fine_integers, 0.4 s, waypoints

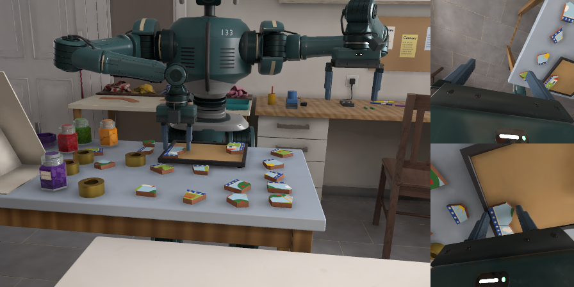R 321 -77 32, 0 0 -100, 9 100 0, 58. L 397 391 202, 0 0 -100, 0 -100 0, 110. Base. Camera 1405 65 343, -96 -3 -27, -3 100 2
32061,-7686,3211,-1400,-31381,0,5785,39698,39059,20182,31411,10,2,11000,0,0,0

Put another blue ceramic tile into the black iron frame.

32863,-7808,4772,-1264,-31389,5,5786,39695,39058,20190,31412,10,2,11000,-3,0,0
